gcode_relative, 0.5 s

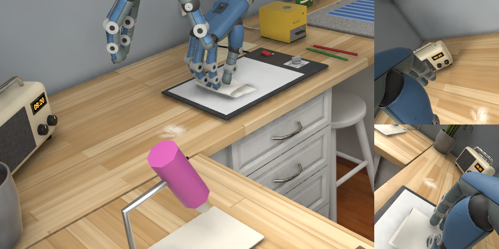R 697 -266 807, 9 10 -99, 70 70 13, 23, tips 26 50 198, 37 99 200, 7 99 200, -22 100 194. L 793 -1 1011, 0 0 -100, -100 0 0, 154, tips 27 17 196, 37 -167 198, 7 -168 200, -22 -169 194. Camera 618 1021 1368, 13 -87 -47, -99 -8 -11

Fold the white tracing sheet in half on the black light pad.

T1 G91 G1 X-0.3 Y1.8 Z-2.7 A-4.7 B4.6 C-0.2 S22.9
T2 G91 G1 X0.0 Y0.2 Z0.0
